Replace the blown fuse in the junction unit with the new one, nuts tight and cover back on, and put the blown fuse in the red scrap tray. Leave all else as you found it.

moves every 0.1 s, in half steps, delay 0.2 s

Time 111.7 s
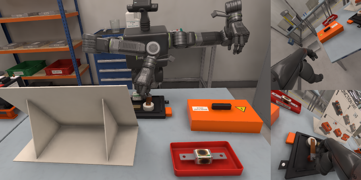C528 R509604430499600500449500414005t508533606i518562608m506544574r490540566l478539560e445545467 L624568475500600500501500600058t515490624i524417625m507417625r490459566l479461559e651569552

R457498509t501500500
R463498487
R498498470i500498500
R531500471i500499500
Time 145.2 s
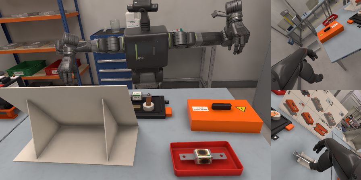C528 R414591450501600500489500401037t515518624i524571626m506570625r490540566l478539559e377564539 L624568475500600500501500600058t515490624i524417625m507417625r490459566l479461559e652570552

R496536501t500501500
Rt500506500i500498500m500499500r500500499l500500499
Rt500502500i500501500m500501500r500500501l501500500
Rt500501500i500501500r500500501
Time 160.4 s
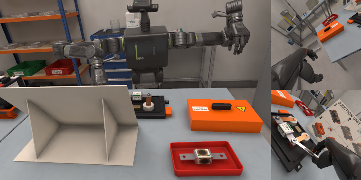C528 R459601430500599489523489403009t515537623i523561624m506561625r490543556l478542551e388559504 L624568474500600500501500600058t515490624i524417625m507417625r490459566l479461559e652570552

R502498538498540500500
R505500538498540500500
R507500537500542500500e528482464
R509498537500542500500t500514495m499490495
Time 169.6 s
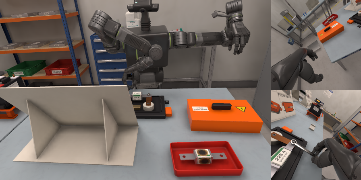C528 R487603457481598490403482517013t515533624i524561625m506562625r490540566l478539560e457523475 L624568474500600500501500600058t515490624i524417625m507417625r490459566l479461559e652570552

hold
hold
Rm500499500
hold
hold
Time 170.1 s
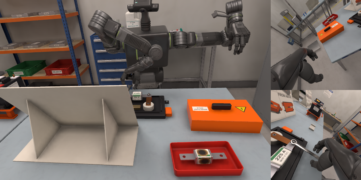C528 R487603457481598490403482517032t515523624i524571625m506570625r490540566l478539560e457523475 L624568474500600500501500600058t515490624i524417625m507417625r490459566l479461559e652570552

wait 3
R493512504497496486500
R487524505495492476500t500502500i500497500m500498500
R483520507493488473500i500499500m500499500
R485508505493490477500t501509498i499496499m500496499r500500498l501500498
R491504504495494485500t500499500i500499500m501500500r500500499l501500500
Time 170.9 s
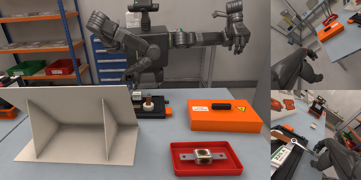C528 R487604458486598489402488516032t515523624i524570625m506570625r490540566l478539560e452524475 L625569474499600500501500600058t515490624i524417625m507417625r490459566l479461559e652570552

R494510501t500506499i500496499m500497499r500500499l500500499
R498510500500498498500t499498501i500500501m500500501r500500501l500500501
Rt500503500i500499500m500498500
Rt501510498i499495499m500494499r500501498l500500498
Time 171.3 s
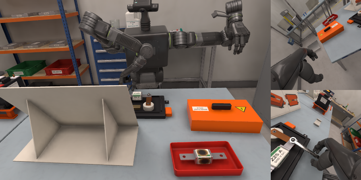C528 R485607458500599484401502511025t516527623i524567625m507568625r490540565l479539559e445524477 L624568475500600500501500600058t515490624i524417625m507417625r490459566l479461559e652570552

Rt500498501i500501500m500501500r500500501l500500501
Rt499500501i500497501m500497501r500500501l500500501
Rt499500501i501498501m500497501
Ri500495500
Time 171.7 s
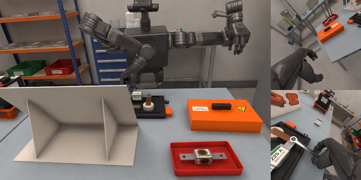C528 R485608458500599484401502510015t516533623i523564625m506564624r490541565l478539558e444524476 L624568474500600500501500600058t515490624i524417625m507417625r490459566l479461559e652570552

Rt500504500i500495500m500496500
Rt500504499i500497499m500498499r500500499
Rt500500501i500498500m500498500r500499500
Rt500502499i500497499m500498499r500500499
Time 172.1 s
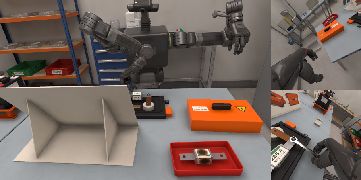C528 R485608458500599485401502510012t515533624i523560626m506560625r490540566l478539560e444524476 L624568474500600500501500600058t515490624i524417625m507417625r490459566l479461559e652570552

Rt501510497i499494498m499495498r500500498l501500498
Rt500501500i500501500m500500501r500500501l501500500
Rt500498501i500503501m500501501r500500501
Rt500496502l500500501
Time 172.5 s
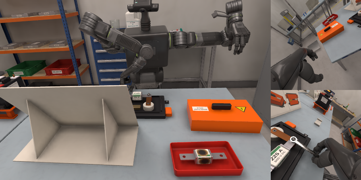C528 R485608458500599484401502510004t515537623i523556624m506557624r490540565l479539559e445524476 L624568474500600500501500600058t515490624i524417625m507417625r490459566l479461559e652570552

Rt500498501
R498496500502500500500
R498494498506500499500
R497492496508500498500t500501499
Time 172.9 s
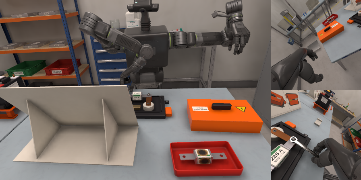C528 R485608458500599485401502510009t515535625i523558625m506558625r490540566l479539560e445524476 L624568474500600500501500600058t515490624i524417625m507417625r490459566l479461559e652570552

R498492498508500498500
R498490500510500498500
R498490500510500500500t500501500
R498490500510500500500
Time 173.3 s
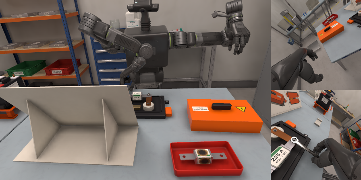C528 R485607458501599490401502510008t515535624i523558625m506558625r490540566l479539560e444525476 L624568474500600500501500600058t515490624i524417625m507417625r490459566l479461559e652570552

R498492500508500498500
R498494500508502498500
R498496500
hold
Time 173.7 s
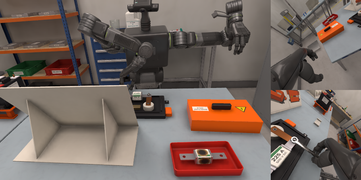C528 R485605458501600496401502510008t515535624i523558625m506558625r490540566l479539560e443525476 L624569474500600500501500600058t515490624i524417625m507417625r490459566l479461559e652570552

hold
R498504500t500502500
R498510500
R498514502
R498514502
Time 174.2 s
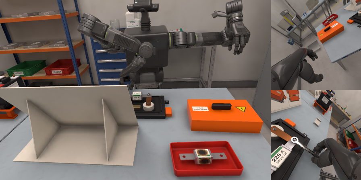C528 R485605458501600498401502511008t515535625i523558625m506558625r490540566l479539560e443526476 L624568474500600500501500600058t515490624i524417625m507417625r490459566l479461559e652570552

R496516503
R496514501
R498508500t500499500
hold
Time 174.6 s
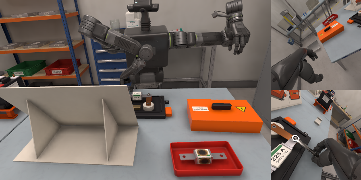C528 R485609458501600498401501511007t515536625i523558625m506558625r490540566l479539560e443527475 L624569474500600500501500600058t515490624i524417625m507417625r490459566l479461559e652570552

hold
hold
Rt500495500i500505500m500505500
Rt500489500i500511500m500511500
Rt500489500i500511500m500511500
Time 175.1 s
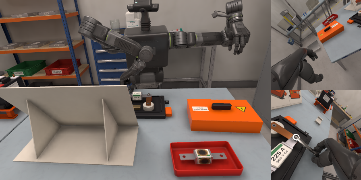C528 R485610458501600498401502511008t515535625i523558625m506558625r490540566l479539560e443528474 L624568474500600500501500600058t515490624i524417625m507417625r490459566l479461559e652570552

hold
hold
hold
hold
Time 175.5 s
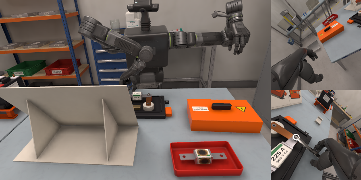C528 R485610458501600498401502511029t515525625i523569625m506569625r490540566l479539560e443528474 L624568474500600500501500600058t515490624i524417625m507417625r490459566l479461559e652570552

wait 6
R499490504490498502500
R499480506480498504500t500503500i500498500m500497500
R499472506474500505500t500505499i500499500m500499500e514464518
R499474506476500503500t501511498i500496499m500496499r500500498l500500498
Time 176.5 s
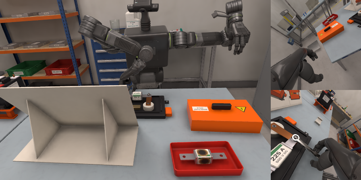C528 R485609458500600494401501510032t515524625i523570625m506570625r490540566l479539560e443527475 L624569474500600500501500600058t515490624i524417625m507417625r490459566l479461559e652570552

R499484504484500503500t500501500i501500500m500499500r500501500l500499500
Rt500505499i500497500m500497499r500500499l500500499
Rt500495501i500500501m500501501r500500501l500500501
hold
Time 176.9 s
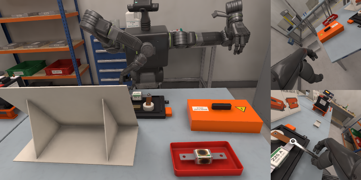C528 R485605458498598481400500510022t515530624i524568625m506567625r490540565l479539559e446522478 L624568475500600500501500600058t515490624i524417625m507417625r490459566l479461559e652569552

Rt500501501i500496500m500496501
Ri500494500m500495500
Rt500505500i500494500m500494500
Rt500505500i500494500m500495500
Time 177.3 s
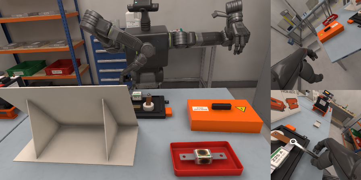C528 R485605458498598481401500510021t515529625i524565626m506565626r490540566l478539560e446522478 L624568474500600500501500600058t515490624i524417625m507417625r490459566l479461559e652570552

Rt500505499i500497499m500497499
Rt501512496i499495498m500495497r500500497l501501498
Rt502519493i499492497m499492496
Rr500500497l501500497
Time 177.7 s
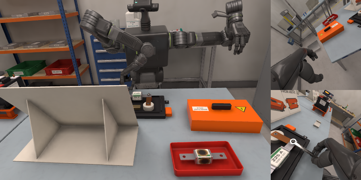C528 R485605458498598481401500510011t515533625i524560625m506560625r490540566l478539560e446522477 L624568474500600500501500600058t515490624i524417625m507417625r490459566l479461559e652570552

Rt502518493i498491497m500491496r500500497l500500498
Rt501511495i499496498m500495497r500500497l500500498
R498498500502500500500t501512495m500494497r500500497l500500498
R498494498506500499500r500500497l501501498
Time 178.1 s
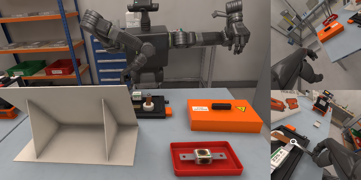C528 R485605458498598481401500510000t516540622i523555624m506557624r490540562l479540556e446522478 L624568475500600500501500600058t515490624i524417625m507417625r490459566l479461559e652570552

R497492496510500498500t501511496m500495498l501501498
R497490496512500498500r500501498l500501498
R498490498512500498500t501510496i500498499r500501498l500500498
R498490500510500498500t501505499i500497500l500500498
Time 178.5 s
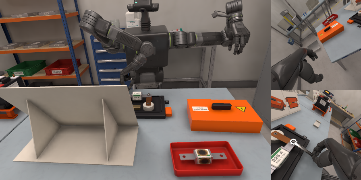C528 R485604458498599485401500510000t516544621i523554623m506555623r490540559l479541553e445522478 L624568475500600500501500600058t515490624i524417625m507417625r490459566l479461559e652570552

R498492500510500498500t499490504i501503502m500505503r500499506l500499505
R498490500510500500500
R498494500508498500500l500499504
Rr500500502l500500502
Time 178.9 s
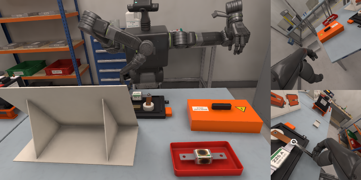C528 R485603458500600491401500510000t516544622i523555624m506555623r491540559l479540553e443523477 L624568474500600500501500600058t515490624i524417625m507417625r490459566l479461559e652570552

Rr500500502l500500502
hold
R498502502r500500502
R498508502
R498512500
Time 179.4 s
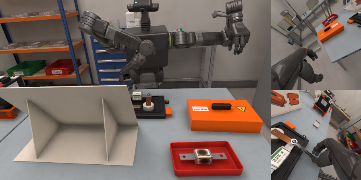C528 R485602458499600495400500510007t515536624i524558625m506558625r491540565l478540559e443523477 L624568474500600500501500600058t515490624i524417625m507417625r490459566l479461559e652570552

R498514500
R498512500
R498512502
R498508502
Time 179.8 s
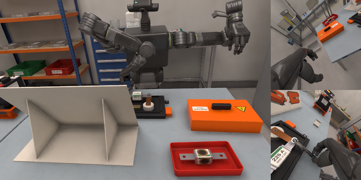C528 R485605458499600495400500510007t515536624i524558625m506558625r491540566l478540559e444524476 L624568474500600500501500600058t515490624i524417625m507417625r490459566l479461559e652570552

hold
R498500500
hold
hold
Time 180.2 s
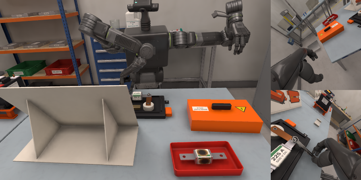C528 R485606458499600495400500510007t515536624i524558625m506558625r491540566l478540559e444525476 L624568474500600500501500600058t515490624i524417625m507417625r490459566l479461559e652570552

Rt500496500i500504500m500503500
Rt500490500i500510500m500509500
Rt500488500i500512500m500511500
hold
Rt500496500
hold
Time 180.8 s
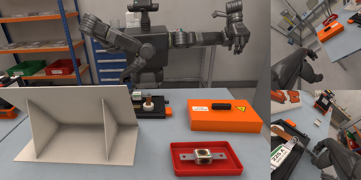C528 R485606458499600495400500510024t515527625i524566625m506566625r491540566l478540559e444525476 L624568474500600500501500600058t515490624i524417625m507417625r490459566l479461559e652570552

hold
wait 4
R499500504488500500500t500501500i500499500m500499500
R497502505476500501500
R497502507470498502500
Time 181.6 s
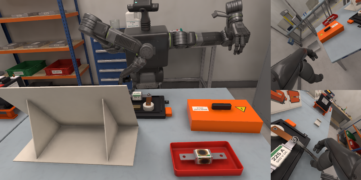C528 R485606458499600495400500510032t515523625i524570625m506570625r491540566l478540559e444525476 L624568474500600500501500600058t515490624i524417625m507417625r490459566l479461559e652570552

R497502507468498502500
R499502506468498502500
R497504505470500502500t500502500i500498500m500498500
R498508500480500502500t500504499i500499500m500498499
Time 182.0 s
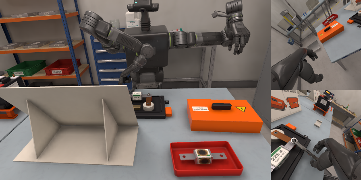C528 R485607458498597477400500509030t515524625i524570625m506569625r491540566l478540559e446523477 L624568474500600500501500600058t515490624i524417625m507417625r490459566l479461559e652570552

R498512498490500502500t501511497i499496499m500495498r499501498l501500499
Rt500502500i499500500m500499500r499500500l501499501
Rt500505499i500498500m500497500r500500499l500500499
Rt501509498i500495499m500495499r500500497l500500497
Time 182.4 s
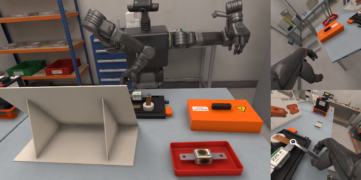C528 R485608457497593463400500508023t515529623i524568625m506566624r490540566l479540559e449522477 L624568475500600500501500600058t515490624i524417625m507417625r490459566l479461559e652570552

Rt500498501i501498501m500500501r500500501l500500501
R498500500t500500501i500500501m500499500r500500501l500500501
Rt499493502m500503501r500500502l500500502
hold
